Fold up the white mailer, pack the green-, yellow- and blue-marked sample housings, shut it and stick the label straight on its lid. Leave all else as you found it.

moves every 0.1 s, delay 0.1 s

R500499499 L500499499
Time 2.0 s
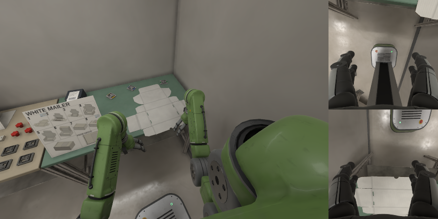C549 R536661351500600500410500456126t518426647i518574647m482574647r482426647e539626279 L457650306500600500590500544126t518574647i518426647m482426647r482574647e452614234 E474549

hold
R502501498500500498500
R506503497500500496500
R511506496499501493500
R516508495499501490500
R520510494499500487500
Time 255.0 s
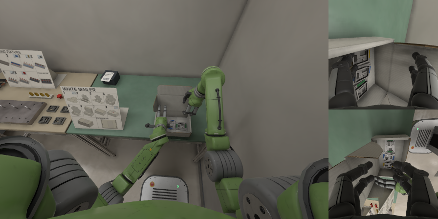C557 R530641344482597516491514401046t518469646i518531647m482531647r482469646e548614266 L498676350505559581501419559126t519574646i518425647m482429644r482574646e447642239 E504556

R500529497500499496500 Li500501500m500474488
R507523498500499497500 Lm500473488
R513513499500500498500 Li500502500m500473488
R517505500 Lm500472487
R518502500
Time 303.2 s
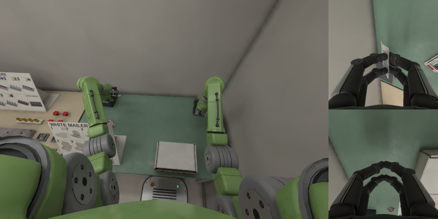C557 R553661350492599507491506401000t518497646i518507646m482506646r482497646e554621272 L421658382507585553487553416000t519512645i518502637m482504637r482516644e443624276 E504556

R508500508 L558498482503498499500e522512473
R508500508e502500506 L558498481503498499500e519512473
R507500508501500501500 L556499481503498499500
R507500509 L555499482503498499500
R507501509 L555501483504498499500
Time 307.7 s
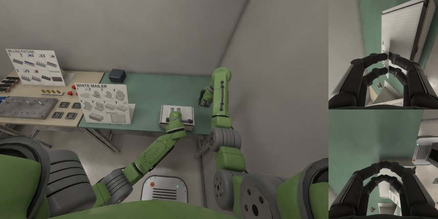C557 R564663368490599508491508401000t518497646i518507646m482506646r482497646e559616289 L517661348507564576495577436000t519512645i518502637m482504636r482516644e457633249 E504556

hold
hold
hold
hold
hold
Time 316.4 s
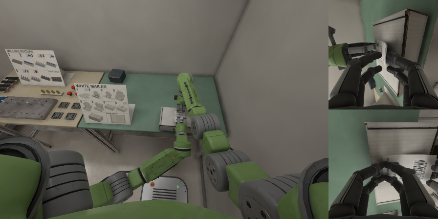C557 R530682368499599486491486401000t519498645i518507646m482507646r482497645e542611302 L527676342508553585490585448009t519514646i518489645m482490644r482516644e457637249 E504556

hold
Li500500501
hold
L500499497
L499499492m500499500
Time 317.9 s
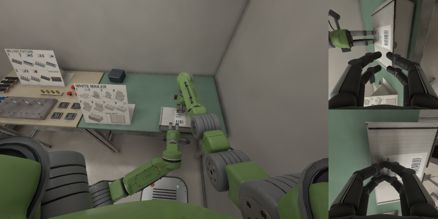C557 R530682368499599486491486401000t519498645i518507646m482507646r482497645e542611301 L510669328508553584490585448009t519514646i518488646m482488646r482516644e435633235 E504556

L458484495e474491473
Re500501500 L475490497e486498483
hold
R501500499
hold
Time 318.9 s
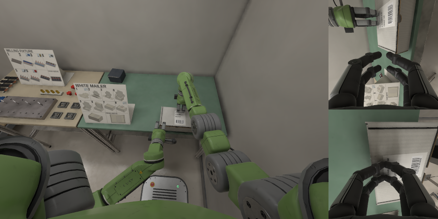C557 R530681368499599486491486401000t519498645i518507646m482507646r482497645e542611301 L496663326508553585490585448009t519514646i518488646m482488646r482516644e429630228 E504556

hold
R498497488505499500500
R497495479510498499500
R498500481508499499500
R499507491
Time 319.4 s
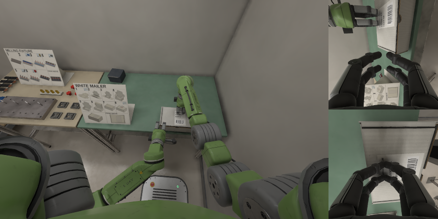C557 R529681362500600495492495400000t519498645i518507646m482507646r482497645e542618290 L496663326508553585490585448009t519514646i518488646m482488646r482516644e428630228 E504556

R499508499
R499505499
R499497494501500500500
R498491487502500500500
R498491479503500500500
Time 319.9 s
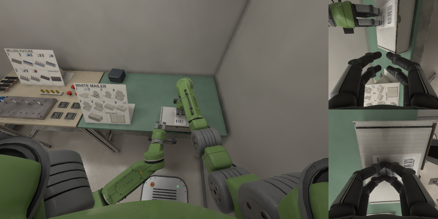C557 R529680360500600497492497400000t519498645i518507646m482507646r482497645e542619286 L496663326508553585490585448009t519514646i518488646m482488646r482516644e429630227 E504556

R498498474504500500500
R499507479
R501511491
R501509499
R501504500
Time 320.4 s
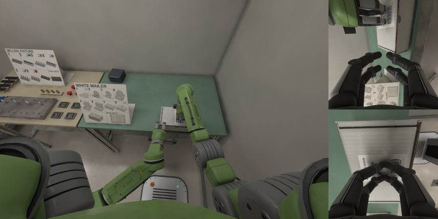C556 R528681354501600501492501400000t519498645i518507646m482507646r482497645e543624279 L496663327508552585490585448009t519514646i518488646m482488646r482516644e429630229 E504556

R500497494
R499490487
R498490478
R498497472
R500507479
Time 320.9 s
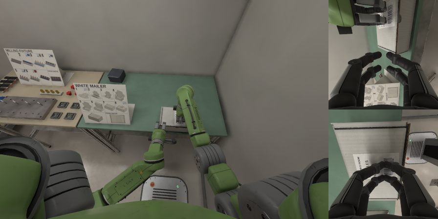C557 R527679345501600501492501400000t519498645i518507646m482507646r482497645e544625270 L496663326508553585490585448009t519514646i518488646m482488646r482516644e429630228 E504556

R500512492
R501510500
hold
hold
hold
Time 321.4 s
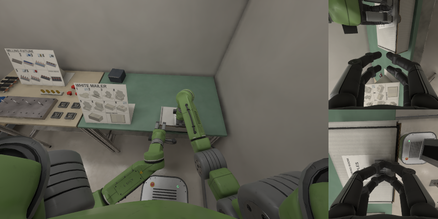C557 R527681344501600501492501400000t519498645i518507646m482507646r482497645e544626270 L496663327508553585490585448009t519514646i518488646m482488646r482516644e429630229 E504556

hold
R502493499i500465477m500466477r500534476 L497496499t500505501i500493500m500493500r500502502
R505481499501500501500t500511492i500478486m500478486r500520486 L493493497t500510501i500487500m500487500r500508502
R516469500503500502500t500487500i500505498m500505498r500492498 L491491496t500515501i500483500m500483500r500513502
R528464498505500504500t500470502i500525501m500525501r500471501 L491490494t500516500i500483500m500483500r500516501
R538462498506500505500t500473502i500528502m500528502r500470502 L491489493
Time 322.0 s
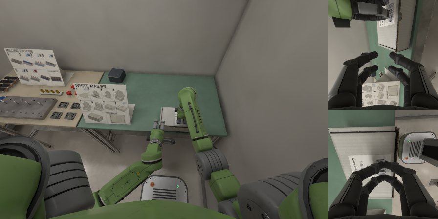C557 R532673344499600503492503400000t519491645i518508644m482508644r482494644e547623266 L493660325508553584490585448035t519526647i518475646m482475646r482525646e426628225 E504556

R543463498506501506500t500481501m500522502 L491489493
R545463499507501506500 L491490494r500502500
R542466499507500506500 L492491495
R527478499504500503500 L495494497
L498498499
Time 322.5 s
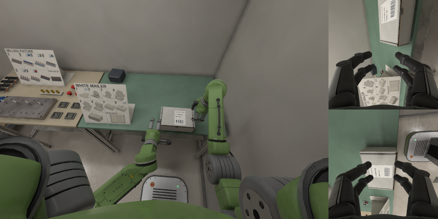C557 R552654344488598516490515402052t519466647i518534647m482534647r482466647e553620263 L488655323508553585490585448052t519534646i518466646m482466646r482534647e423625222 E504556

R500499499
hold
hold
hold
R500500499
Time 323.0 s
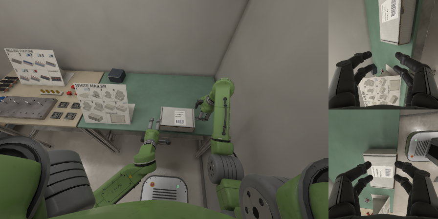C557 R553653344488598516490515402052t519466647i518534647m482534647r482466647e554619263 L488655323508553585490585448052t519534646i518466646m482466646r482534647e423625222 E504556

hold
hold
hold
hold
hold
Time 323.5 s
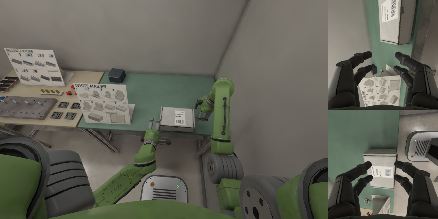C557 R553654344488598516490514402052t519466647i518534647m482534647r482466647e554619263 L488655323508553585490585448052t519534646i518466646m482466646r482534647e423625222 E504556

hold
hold
hold
hold
hold
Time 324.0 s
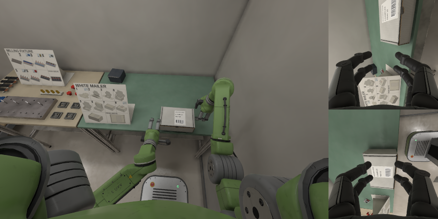C557 R553654344488598516490514402052t519466647i518534647m482534647r482466647e554619263 L488655323508553585490585448052t519534646i518466646m482466646r482534647e423625222 E504556

done
